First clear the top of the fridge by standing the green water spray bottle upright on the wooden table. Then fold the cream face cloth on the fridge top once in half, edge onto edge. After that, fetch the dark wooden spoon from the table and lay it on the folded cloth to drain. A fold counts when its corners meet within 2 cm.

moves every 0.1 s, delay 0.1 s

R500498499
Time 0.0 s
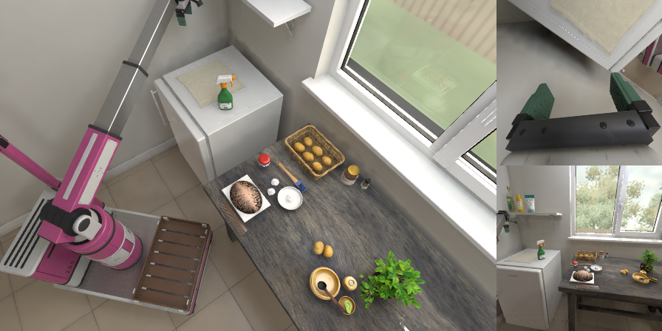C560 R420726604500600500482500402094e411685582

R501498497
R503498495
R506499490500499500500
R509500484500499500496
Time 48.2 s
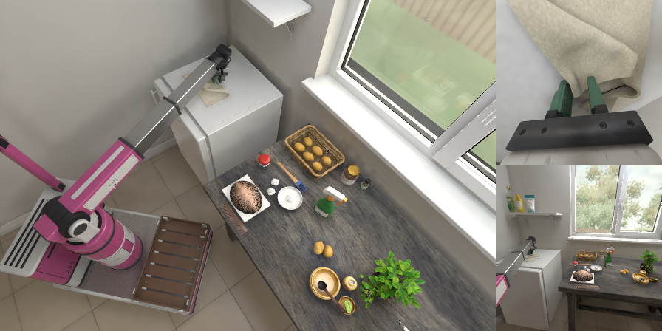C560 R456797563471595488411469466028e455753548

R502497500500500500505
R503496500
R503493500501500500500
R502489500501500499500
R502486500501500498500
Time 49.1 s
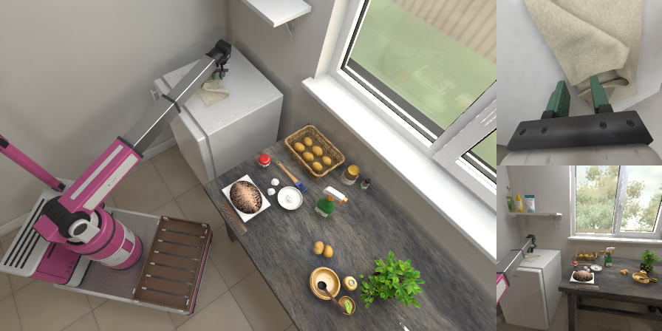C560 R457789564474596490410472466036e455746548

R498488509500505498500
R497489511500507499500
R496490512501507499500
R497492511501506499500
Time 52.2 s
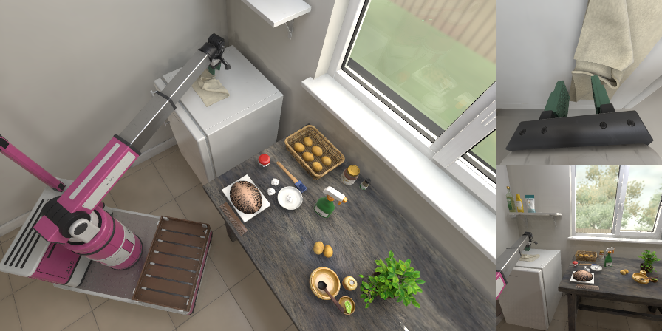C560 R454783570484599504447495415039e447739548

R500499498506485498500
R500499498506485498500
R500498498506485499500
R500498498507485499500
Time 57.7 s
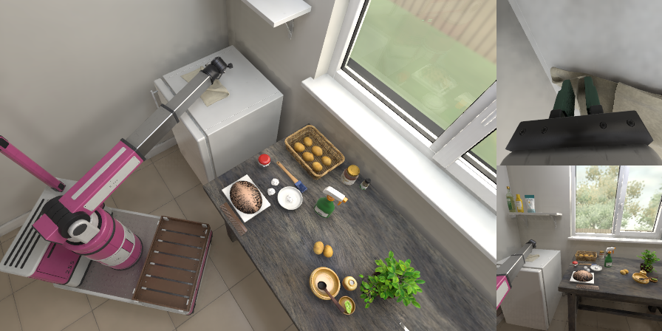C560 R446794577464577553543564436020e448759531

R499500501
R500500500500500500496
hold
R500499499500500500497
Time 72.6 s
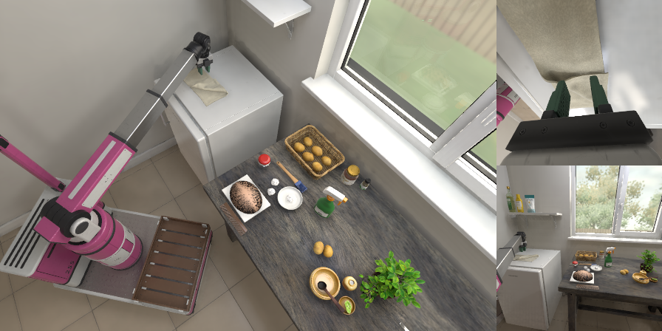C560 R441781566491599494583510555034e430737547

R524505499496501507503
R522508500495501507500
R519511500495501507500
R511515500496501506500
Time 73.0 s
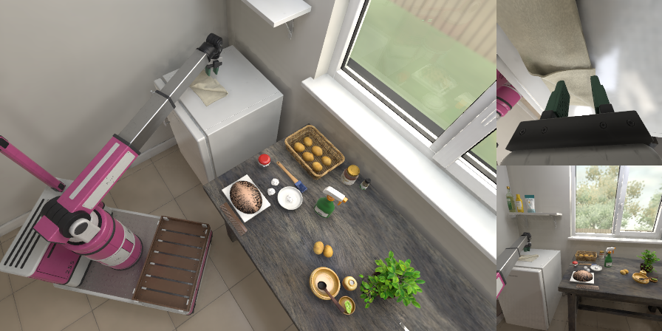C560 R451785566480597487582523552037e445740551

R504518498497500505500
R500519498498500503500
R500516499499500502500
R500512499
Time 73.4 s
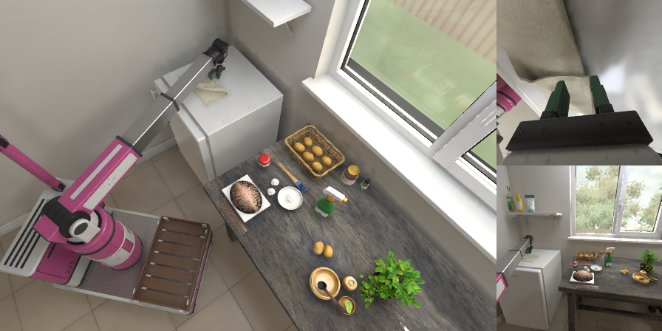C560 R452793566474595483580531551037e451749553

R500509499
R500505499
R501503500
hold
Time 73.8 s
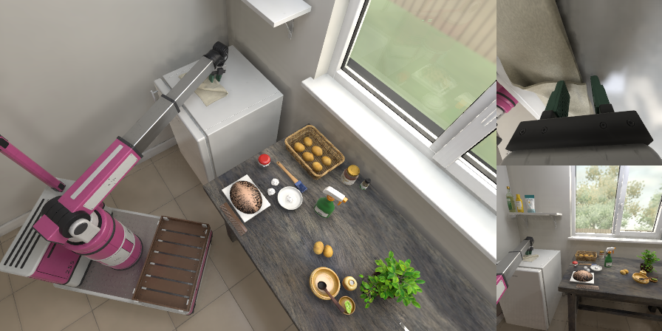C560 R453797566474595483580531551037e451753554

hold
hold
R498498498
R496498497
R495499496
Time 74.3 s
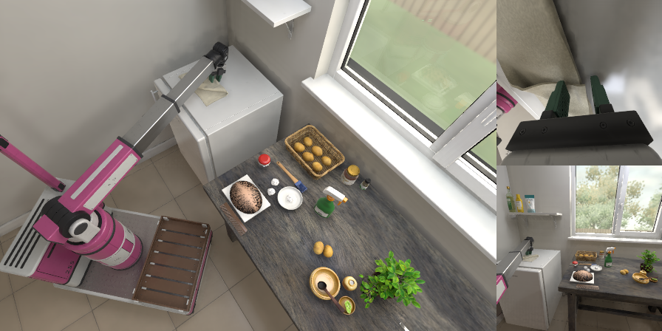C560 R452797566474595483580531551037e451754554

R495499496
R496498497
R497497498
R498495498
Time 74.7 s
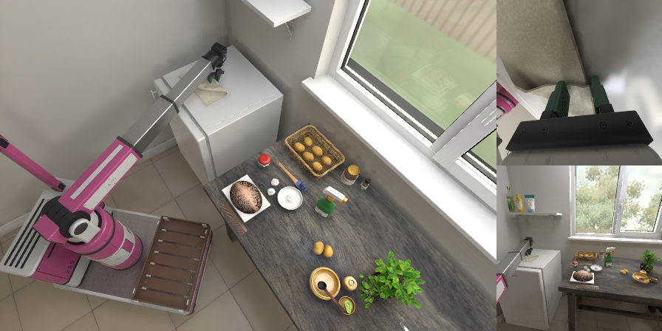C560 R450797565474595483580531551037e449753552

R498494498
R498494498
R499494498
R499494498
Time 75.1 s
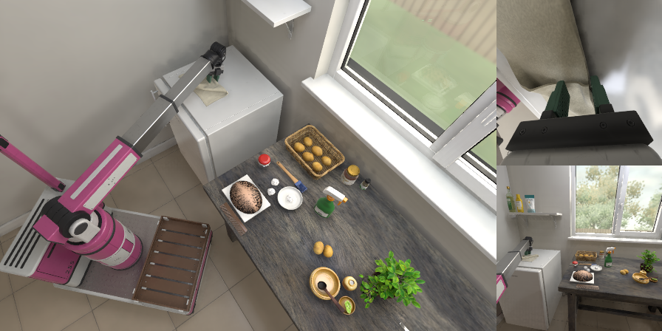C560 R449796564474595483580531551037e448752552

R498494497
R497495497
R497496497
hold
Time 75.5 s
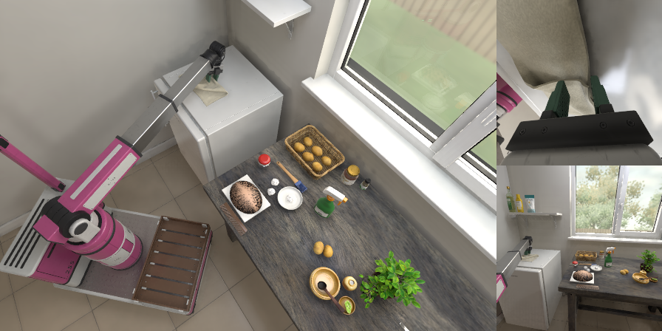C560 R448794564474595483580531551037e447750551

hold
hold
R501498500500500500495
R502497500
R502496500
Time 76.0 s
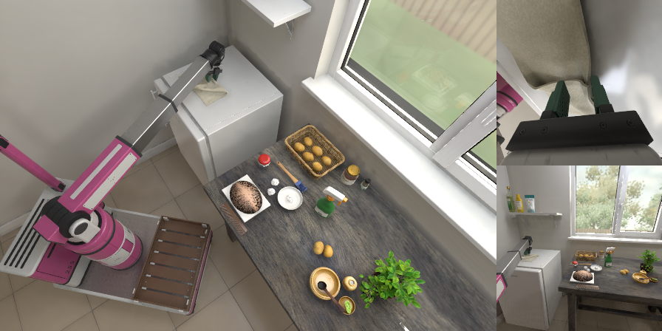C560 R448794564474595483580531551032e447750551

R502495500501500499496
hold
R501497500500500500496
R501497500500500500500
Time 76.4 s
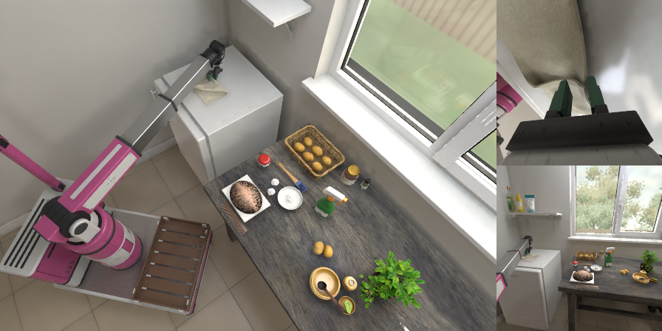C560 R449793564474595484580530551024e447749551

hold
hold
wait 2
R501499500500500500496
R502500500
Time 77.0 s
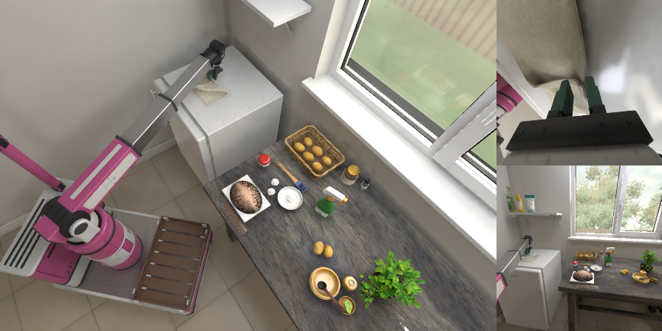C560 R449793564475595484581530551024e448749551

R502500500500500500496
R501500500500500500496
R501499500
R502499500500500500496
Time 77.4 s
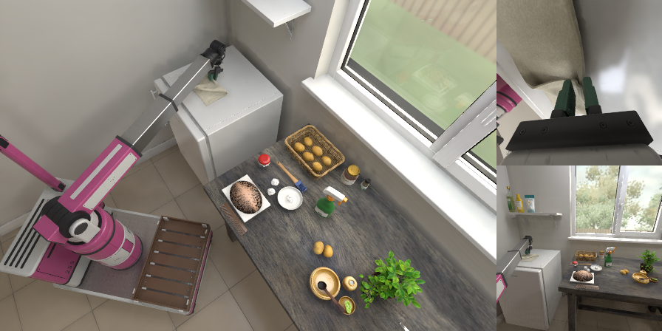C560 R450793565475595483581530551017e448750552

hold
R500499499501500500496
R500499499
R500499499500500500497
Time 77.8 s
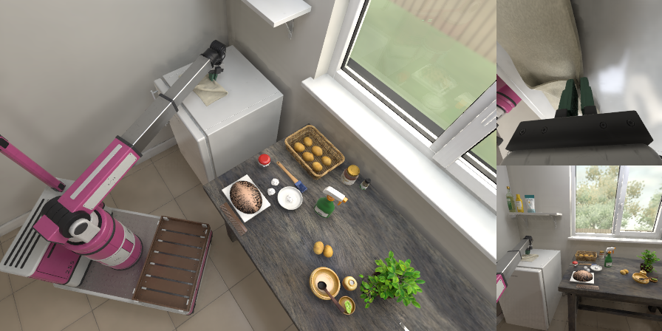C560 R450794565475595484581530551009e448750552

hold
hold
hold
R500498499500500500497
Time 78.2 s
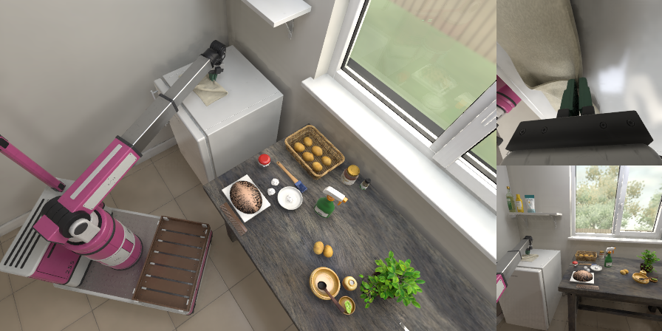C560 R450794565475595484581530551005e448750552

hold
hold
R501497498501499500505
R501495497501499499500
R501493496501498498500
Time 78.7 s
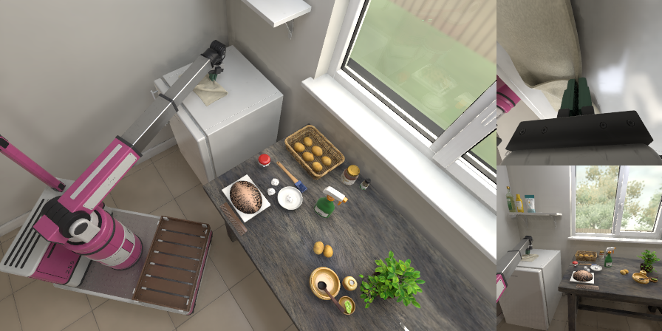C560 R450793564475596484580529552004e448750552

R501492495502497497500
R501491494502497497500
R501492494502497497500
R501493496502497498500
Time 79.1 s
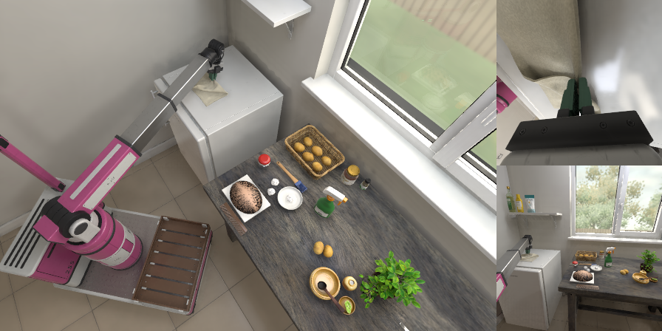C560 R450790563480597486579525556004e446747549

R501495497
R501497498500499499500
hold
hold
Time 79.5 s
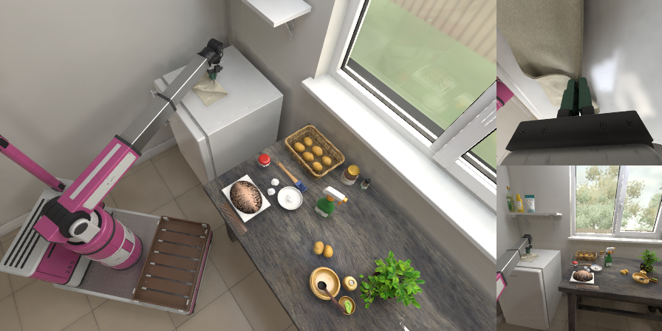C560 R451789562482597486578523558004e445745548

hold
R499500500500501501500
R499501501
R500502502499502502500
R500504503499503502500
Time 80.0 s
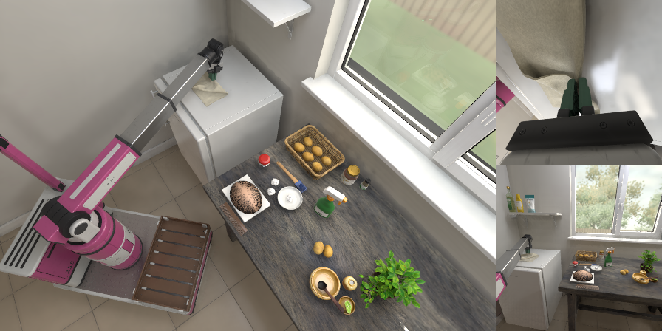C560 R450790563480597486579525556004e446746549

R499505503499503503500
R498505503498503503500
R500503503
R500502502499501501500
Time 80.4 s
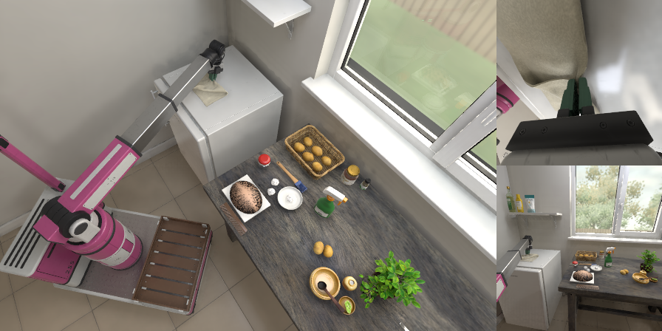C560 R450793564476596484580528552004e447749551

R500500500500501501500
hold
hold
R500498499500500500515
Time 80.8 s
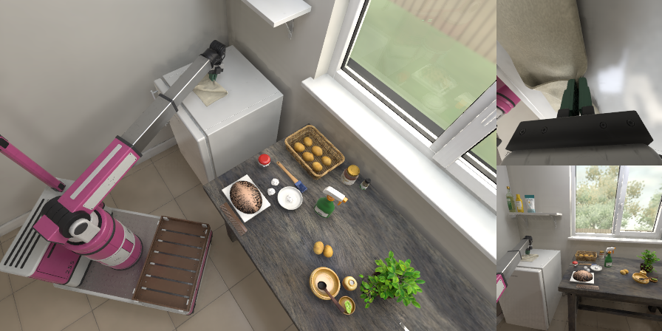C560 R450793565475596484581529552004e448750551

R499498499500500500511
R499497498
R499496498
R499496498
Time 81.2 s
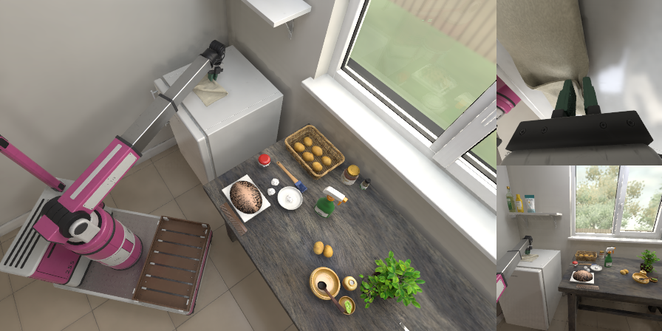C560 R450793564475596484581529551015e447749551

R499496499
R500496499
hold
R501497499
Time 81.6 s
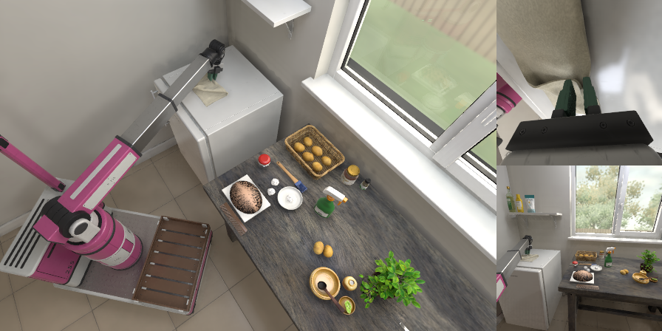C560 R449792564475596484581529551015e447749551

hold
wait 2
R499499499
R498500498500500500496
R498500498
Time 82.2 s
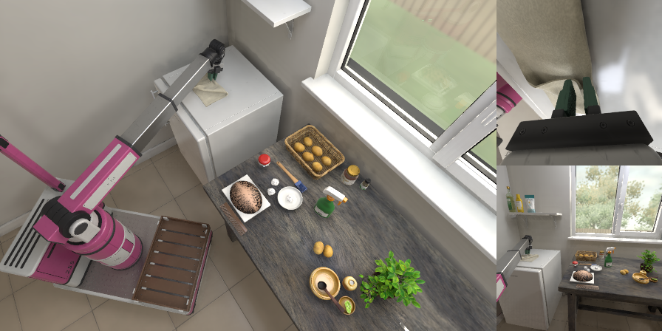C560 R449792564475596484581529552015e447748551

R499501498500500500496
R501502499500500500497
R502501500
R502500501
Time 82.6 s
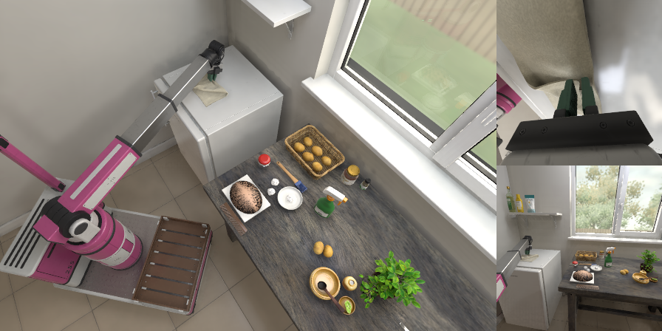C560 R449793564475596484581529551011e447749551

R502499501500500500497
hold
R501499499500500500497
R500499499
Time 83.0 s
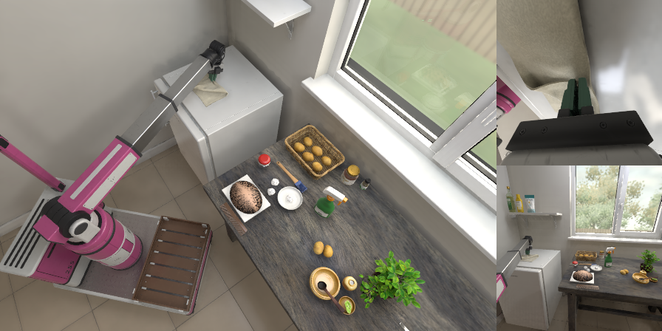C560 R449794565476596484581529551003e447750551

hold
hold
hold
R500497498501500500505
R501496498
